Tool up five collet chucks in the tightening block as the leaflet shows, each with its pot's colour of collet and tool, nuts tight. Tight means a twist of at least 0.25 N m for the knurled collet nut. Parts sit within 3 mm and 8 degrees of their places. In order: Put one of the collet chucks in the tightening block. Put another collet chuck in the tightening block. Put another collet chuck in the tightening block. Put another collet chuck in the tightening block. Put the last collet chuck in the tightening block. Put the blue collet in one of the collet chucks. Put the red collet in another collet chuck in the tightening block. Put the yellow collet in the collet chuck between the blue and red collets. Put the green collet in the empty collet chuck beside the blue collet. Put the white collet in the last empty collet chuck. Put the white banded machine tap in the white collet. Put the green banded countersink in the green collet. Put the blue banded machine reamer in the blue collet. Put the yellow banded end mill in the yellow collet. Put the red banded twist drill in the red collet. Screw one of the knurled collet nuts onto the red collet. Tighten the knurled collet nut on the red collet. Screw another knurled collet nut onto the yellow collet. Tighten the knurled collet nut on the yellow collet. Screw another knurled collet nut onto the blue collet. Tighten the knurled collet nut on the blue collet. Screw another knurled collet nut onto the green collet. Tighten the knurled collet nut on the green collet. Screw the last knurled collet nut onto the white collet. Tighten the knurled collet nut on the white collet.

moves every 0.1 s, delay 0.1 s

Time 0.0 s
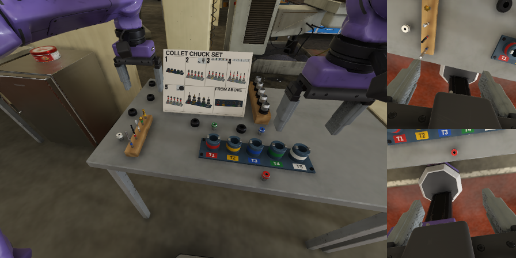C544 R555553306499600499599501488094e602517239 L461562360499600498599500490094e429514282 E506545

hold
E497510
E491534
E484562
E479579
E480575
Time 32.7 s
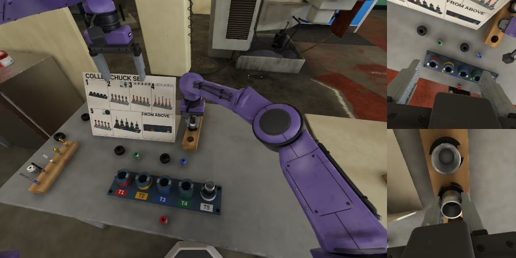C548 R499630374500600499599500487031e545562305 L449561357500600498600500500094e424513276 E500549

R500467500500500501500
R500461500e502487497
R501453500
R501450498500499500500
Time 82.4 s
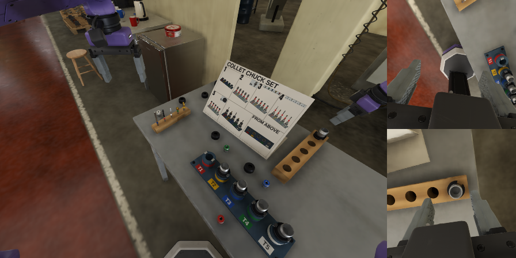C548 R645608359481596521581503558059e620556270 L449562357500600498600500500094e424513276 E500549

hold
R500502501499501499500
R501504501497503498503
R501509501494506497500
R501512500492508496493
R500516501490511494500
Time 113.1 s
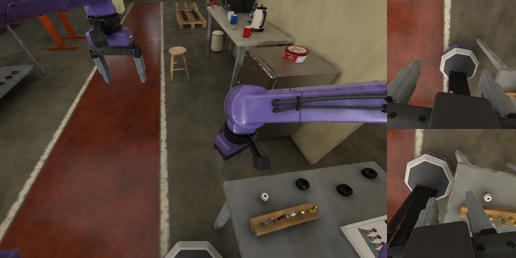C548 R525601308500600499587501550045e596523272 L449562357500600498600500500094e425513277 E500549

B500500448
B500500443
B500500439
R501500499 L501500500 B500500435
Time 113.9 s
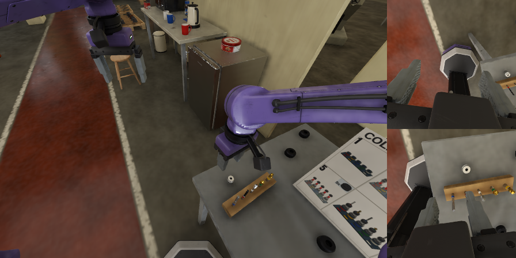C548 R525601308500600499587501550045e596523272 L449562357500600498600500500094e425513277 E500549

B500500419
B500500416
L501500500 B500500414
B500500413
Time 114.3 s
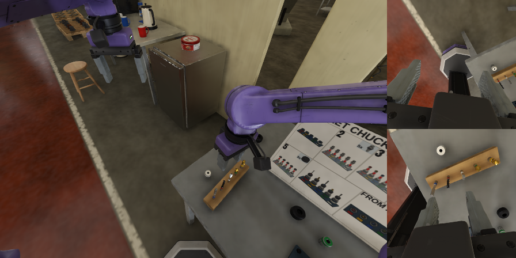C548 R525601308500600499587501550045e596523272 L449562357500600498600500500094e425513277 E500549

B500500411
B500500409
B500500408
B500500407
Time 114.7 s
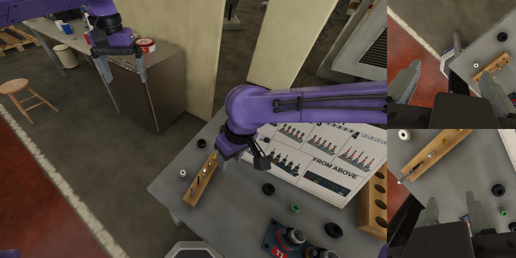C548 R525601308500600499587501550045e596523272 L449562358500600498600500500094e425513277 E500549

B500500407
B500500406
B500500407
B500500407
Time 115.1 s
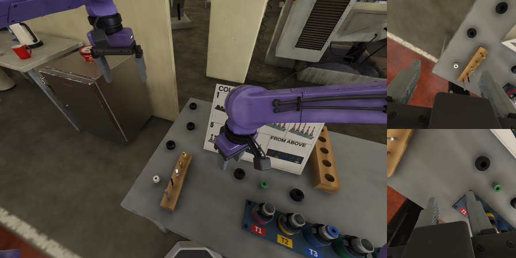C548 R525601308500600499587501550045e598523268 L449562358500600498600500500094e427513279 E500549

B500500407
B500500408
B500500409
B500500411
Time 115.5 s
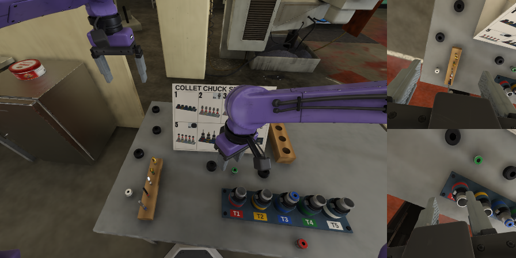C548 R525601308500600499587501550045e596523272 L449562358500600498600500500094e425513277 E500549

B500500412
B500500415
B500500417
B500500420
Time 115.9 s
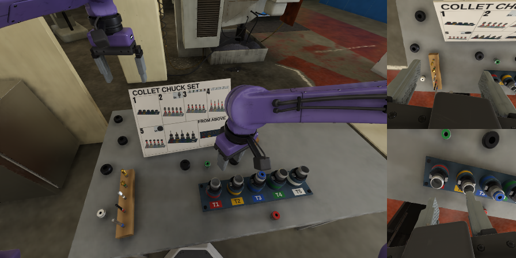C548 R525601308500600499587501550045e596523272 L449562358500600498600500500094e425513277 E500549

B500500423
B500500426
L499499499 B500500429
B500500432
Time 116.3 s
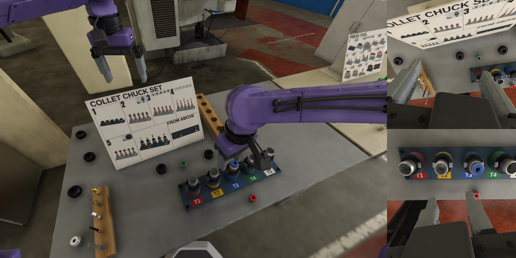C548 R525601308500600499587501550045e596523272 L449562358500600498600500500094e425513277 E500549

B500500436
B500500440
B500500444
B500501448
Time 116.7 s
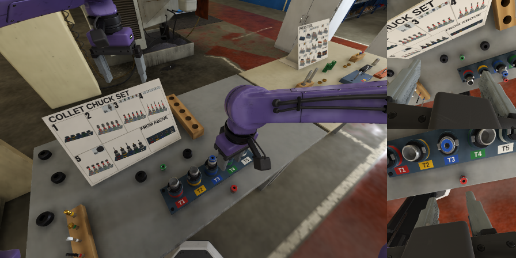C548 R525601308500600499587501550045e596523272 L449562357500600498600500500094e425513277 E500549

B500501453
L499500500 B500501458
B500501462
R499500500 B500501467
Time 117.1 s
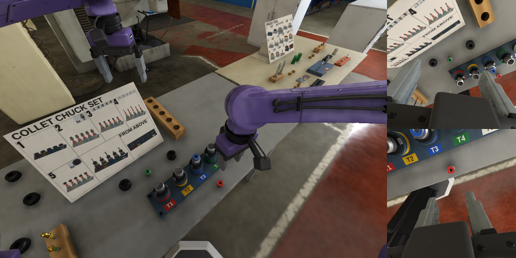C548 R525601308500600499587501550045e597523270 L449562357500600498600500500094e426513278 E500549

B500501472
L499500499 B500501477
B500501482
R499499500 L498500499 B500501487
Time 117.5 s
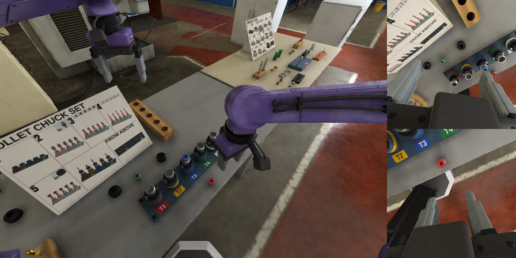C548 R525601308500600499587501550045e596523272 L449562357500600498600500500094e425513277 E500549

B501501492
L499500500
hold
hold
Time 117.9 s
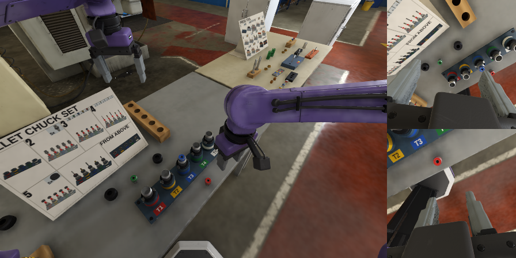C548 R525601308500600499587501550045e596523272 L448562357500600498600500500094e424513277 E500549

R500500500
hold
hold
hold
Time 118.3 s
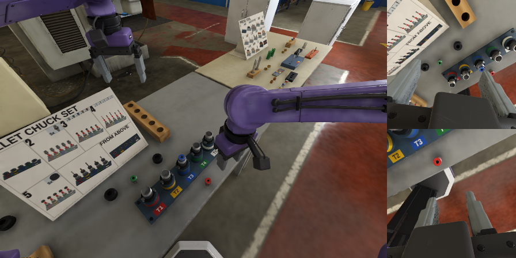C548 R525601308500600499587501550045e596523272 L449562357500600498600500500094e425513277 E500549

R498504501 L497503497
R495509501 L494506492
R491517502 L488510485
R487525503 L482514480
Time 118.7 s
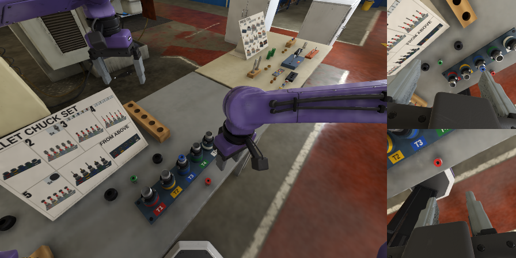C548 R524603309500600499587501549045e595523273 L448563356500600498600500500094e424512276 E500549

R483534504 L476519473
R479541505e476510528 L472524468
R478546505e473513531 L469527464500501500500
R478548504e473516531 L467529461
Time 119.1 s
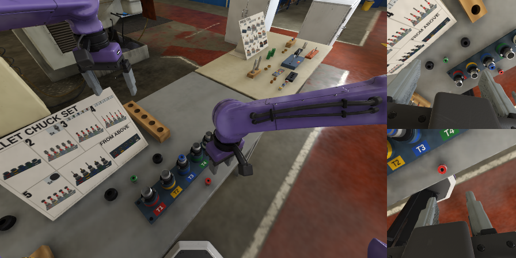C548 R519613310500600498587500549045e590524279 L440569348500600498600500500094e417510269 E500549

R482546504 L465529460e461503465
R487542503 L465530459e439521471
R492535502 L465530459e418545477
R496530501 L464530460500501500500e407568481
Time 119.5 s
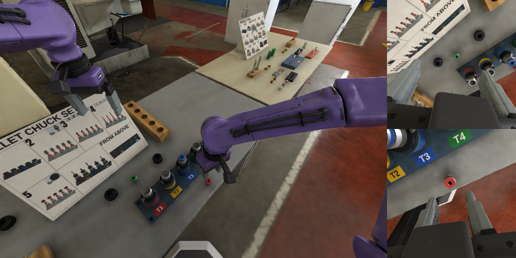C548 R514627312500600498587500550045e581529288 L429578336500600498600500499094e404511258 E500549

R498523501 L463529461e410585482
R499517501 L461528461501501500500e422598482
R501510501 L461526460501501500500e436607480
L460524459501502500500e452614479
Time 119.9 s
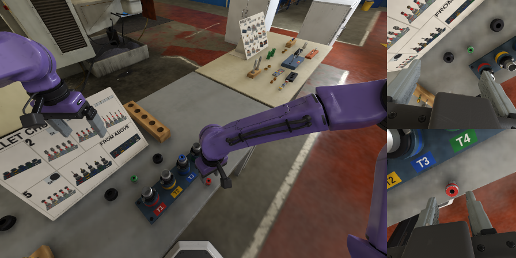C548 R513634312500600499587501550045e579532292 L418587324501600499600499498094e377533252 E500549

R501502500 L460523458
L460522458501503501500e484608477
L460521458502503500500e496592469
L459520458502503500500e503569457
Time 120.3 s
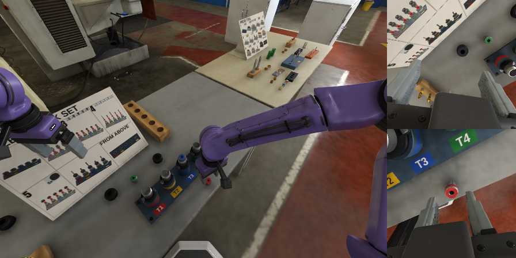C548 R513635312500600499587501550045e579533292 L406594311502600500600498494094e363569246 E500549

L457519457502503500500e508548445
L456517456501503501500e511531438
L456516455501503501500e515522436
L457516456501503501500e519518438
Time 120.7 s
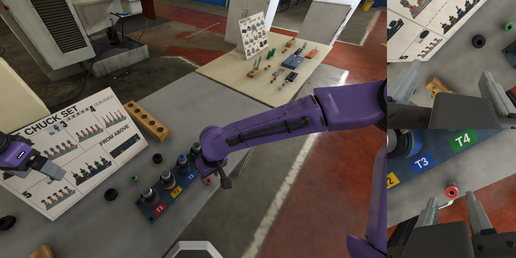C548 R513635312500600499587501550045e579533292 L394600299503600504599497490094e365589231 E500549

L457516457501503500500e523517441
L457516458501504500495e526516446
L454516460502504500500e526516453
L451516464502505500492e525515462
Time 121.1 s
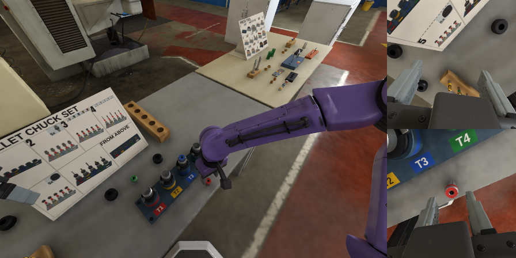C548 R513636312500600499587501550045e578533292 L382605287504600506599497487090e371596213 E500549

L447514469503505499500e521514472
L445513475503506499491e516511483
L442512481503506499500e509508492
L440511485503506499490e503505499
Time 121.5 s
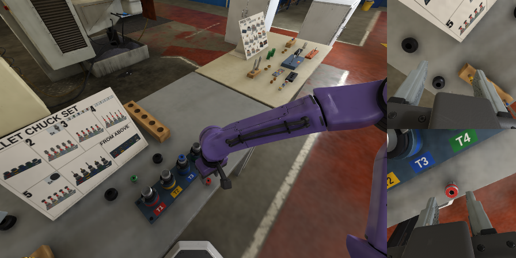C548 R513635312500600499587501550045e578533292 L365610277506599510598496481073e378601203 E500549

L441509489503506500500e498501504
L443507492504506500493e495499508
L448505495504505500500e492496509
L453504496503505500496e491495509
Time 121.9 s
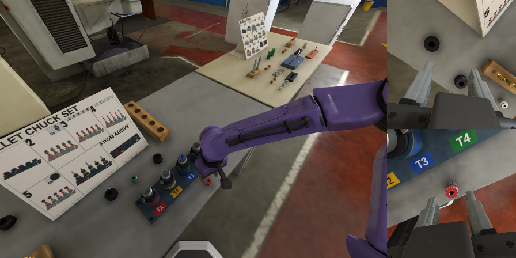C548 R513635312500600499587501550045e579533292 L348612274508599513596496474056e378602203 E500549

L460504496503504500500e492494508
L467503496502503500500e493494507
L474503496502502500500e495495505
L481502497e497496504
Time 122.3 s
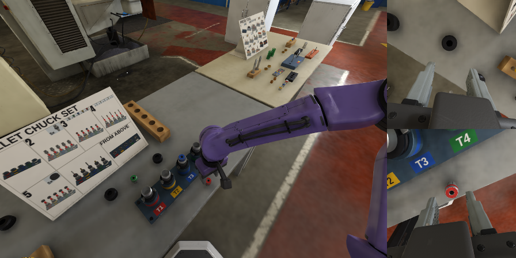C548 R513635312500600499587501550045e579533292 L336613273510598516595495470052e376600205 E500549

L488501498501501501500e498497502
L494501499500501501503
hold
L499500500500500500497
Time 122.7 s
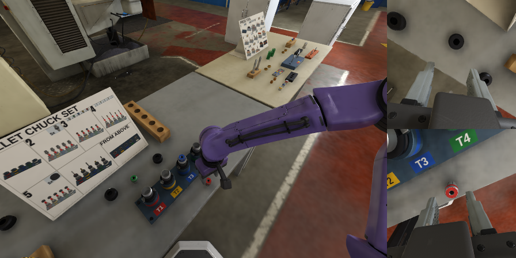C548 R513635312500600499587501550045e578533292 L332614273509598516595496468055e375599206 E500549

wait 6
L501499500
hold
hold
hold
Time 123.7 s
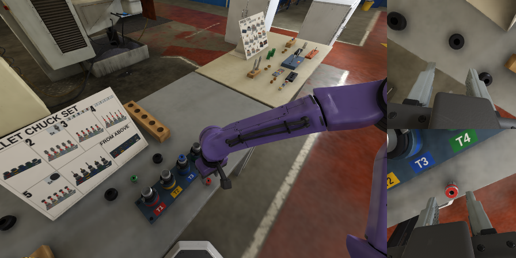C548 R513635312500600499587501550045e579533292 L332614273510598516595496469051e375598206 E500549

R500503500500500500503
R500508501500500501496
R500514501
R501519501
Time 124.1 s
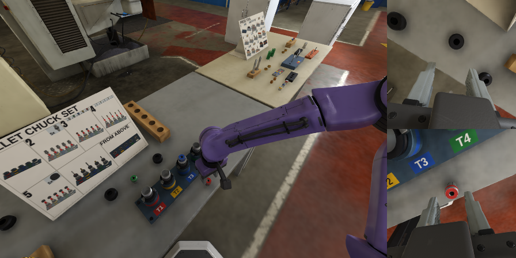C548 R513636312500600499587501550041e578533293 L332614273510598516595496469051e375598206 E500549

R501522500
R500522500500500500497
R499518499
R499513499
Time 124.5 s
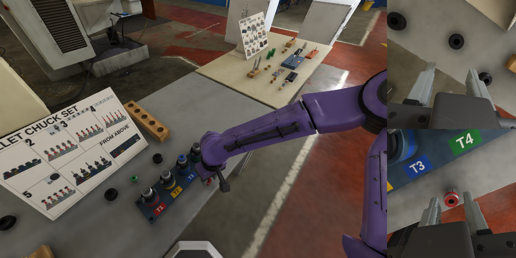C548 R513642312499600499587501550038e576536295 L332614273510598516595496469051e375598206 E500549

R500508500
R500504500
hold
hold
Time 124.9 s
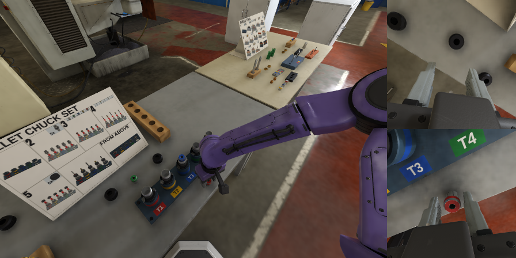C548 R513646312499600499587501550038e575537296 L332614273510598516595496469051e375598206 E500549

R500500500500500500462
hold
hold
hold
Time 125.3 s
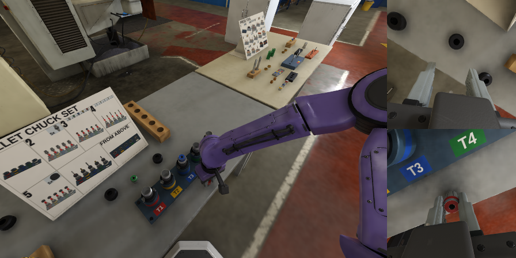C548 R513646312499600499587501550024e575537296 L332614273510598516595496469051e375598206 E500549

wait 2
R500495500
R501490500e506497497
R500481499e509493493
R500473499e511489490 L500500500
R501464499e512485486
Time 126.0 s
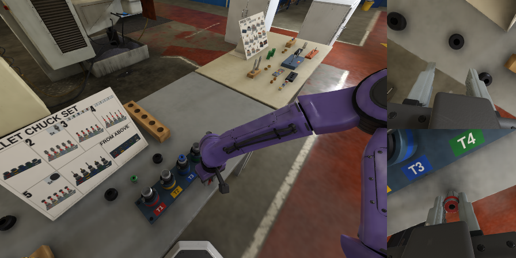C548 R513644312499600499587501550023e576536295 L332614273510598516595496469051e375598206 E500549

R500456500e513481483
R500449501e514480480
R498445500e512479479
R492445497e506479480
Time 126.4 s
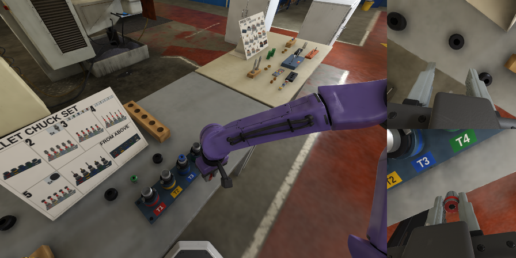C548 R513631312499600499587501549023e580531291 L331614273510598516595496469051e375598206 E500549

R483448493e495480484
R469461487e480482491
R457476481500500499500e466486498
R449489478e456490503
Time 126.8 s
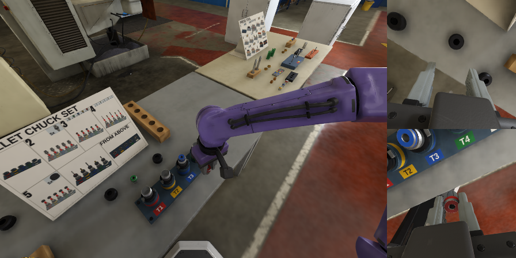C548 R509615311499600499587501549023e580525285 L331614273509598516595496469051e374598206 E500549

R446496477500499500500e452494505
R445499479e451497505
R445500481500497501500e451501505
R444501483500495501500e450505505
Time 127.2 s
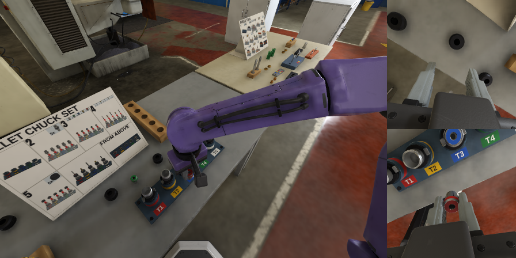C548 R493612304501600499587500550023e566522286 L332614273510598516595496469051e375598206 E500549

R443502485500492501500e451509505
R444502487500489501500e453512504
R447502489500487501500e456514504
R453503490500486501500e461516503
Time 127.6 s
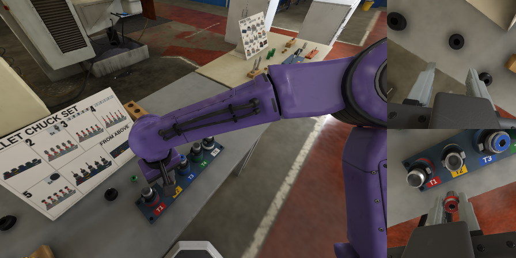C548 R476613300501600499583500556023e550524288 L332614273509598516595496469051e375599206 E500549

R460504492500487501500e466515503
R471508494500490501500e474514502
R481512496500493501500e482512503
R490513498
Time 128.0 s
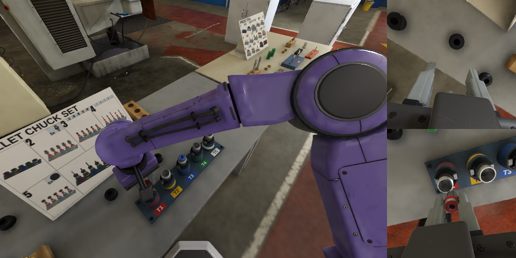C548 R462614297501600499575500567023e539529289 L332614273509598516595496469051e375599206 E500549

R496511500
R499507500
hold
hold
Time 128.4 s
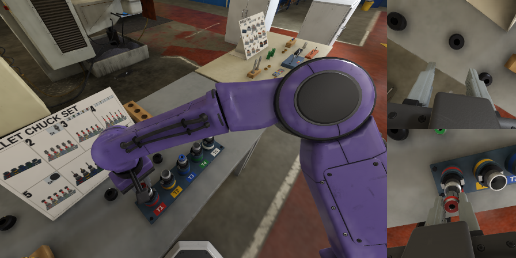C548 R459618297500600499572501569023e536531290 L332614273510598516595496469051e375598206 E500549

hold
hold
R501501501
R501502501
R501504501
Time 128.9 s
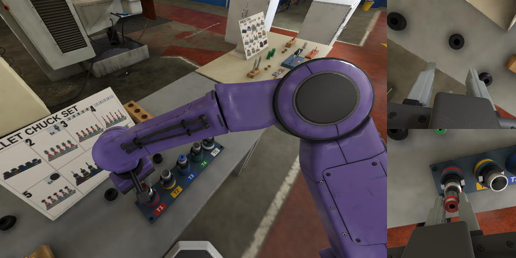C548 R460618297500600499572501569023e536531290 L332614273510598516595496469051e375598206 E500549

R501504501
R501505500
R501505501
R500505500
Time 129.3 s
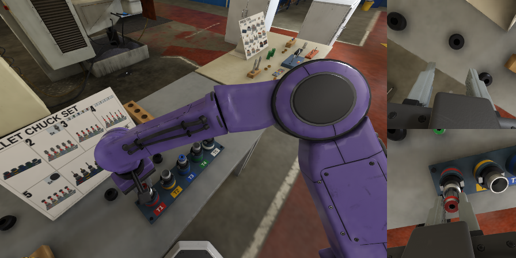C548 R460620297500600499572501569023e536532290 L332614273510598516595496469051e375598206 E500549

R500505501
R500505500
R500506500
R500506500
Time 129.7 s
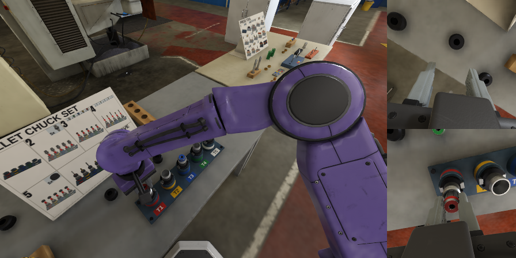C548 R460621298500600499572501569023e535532291 L332614273510598516595496469051e375598206 E500549

R500506500
R500506501
R500506501
R501506500
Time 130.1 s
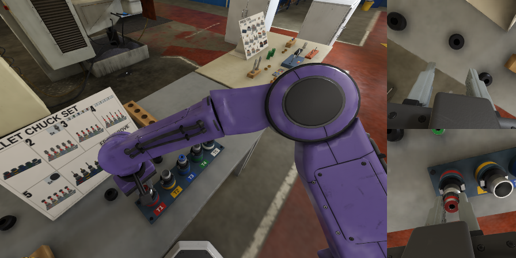C548 R460623298500600499572501569023e535533291 L332614273510598516595496469051e375598206 E500549

R501506500
R501505499
R501505499
R500505500
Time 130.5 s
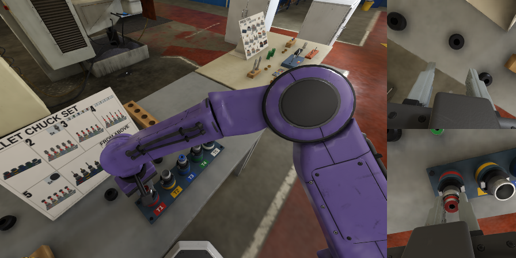C548 R460625298500600499572501569023e534534291 L332614273510598516595496469051e375598206 E500549

R501500500 B500500500
hold
hold
hold
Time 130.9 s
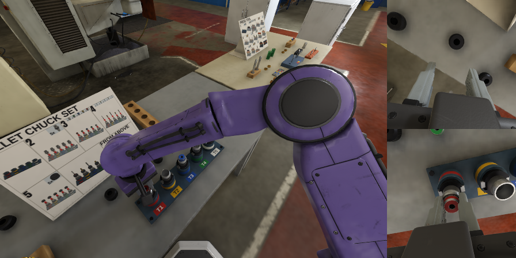C548 R460625298500600499572501569023e534533291 L332614273510598516595496469051e375599206 E500549

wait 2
R501500500500500500521 L499501504501501499500
R501499500 L497503509503501499500e498501505
R501495500 L494506517506502498500e496503510
R500489500 L492509525508503497500e495503513
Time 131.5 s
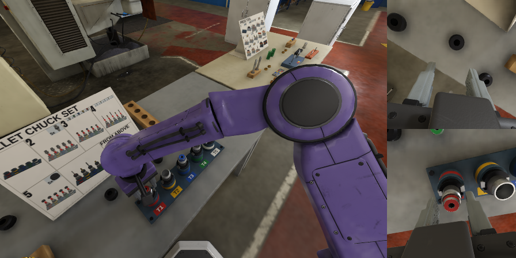C548 R460625298500600499572501569044e534533291 L331614274510598517595496468051e374599207 E500549

R501480500 L489513533511505496500e493505519
R504473500 L487516541514506495500
R517471502500503499500 L487518548516506495500
R531473504500505499503 L490519553517506495503
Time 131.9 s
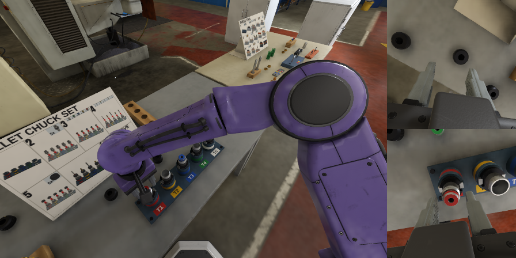C548 R460620298500600499572501569044e536531290 L328618283516595526593495463051e373600212 E500549

R545478505500508499500e542479496 L495519556516506495500
R553482505500509500500e550480496 L500519558515505496494
R558485505500510500500e554483494 L507518558513504497500e495501523
R560487505500510500503 L511518557512503498495e494495515
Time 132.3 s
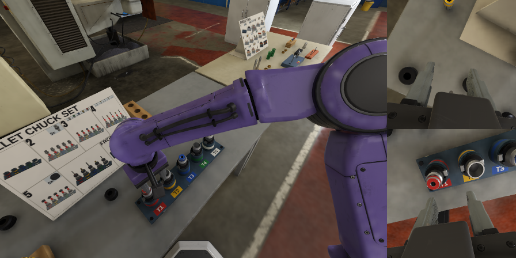C548 R471613299500600499577501564047e547525288 L326624299524588540590495456052e371603223 E500549

R560487505500510499500 L514517553510503498500e494491511
R560486505499510499500 L516516549509502498500e494489510
R559486505499510499500 L516514544508502498500e495491510
R559487505499511499500 L515512539507501499500e495492509
